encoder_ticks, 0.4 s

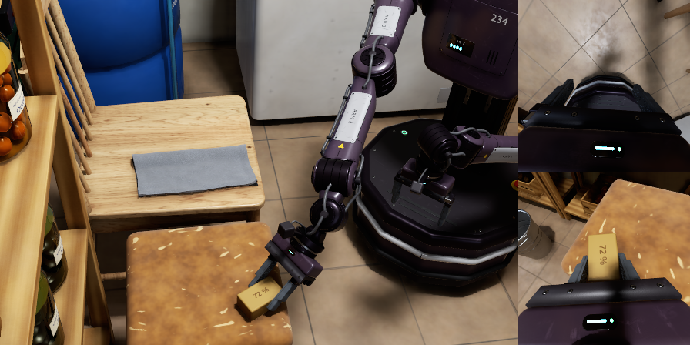R joints 74 -13 -85 6 -29 -31 106, 814 -84 485, 71 -21 -67, -27 -96 1, 52. L joints -2 -1 -30 116 -3 -115 33, 372 45 452, 0 0 -100, 0 -100 0, 110. Torso joints 329. Camera 1468 343 1586, -59 -41 -70, -60 80 3
2893,1904,1075,2121,1717,1695,3254,52,2030,2042,1710,3366,2012,743,2419,110,329

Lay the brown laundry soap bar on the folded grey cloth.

2896,1907,1056,2128,1706,1704,3278,42,2030,2042,1710,3366,2012,743,2419,110,329
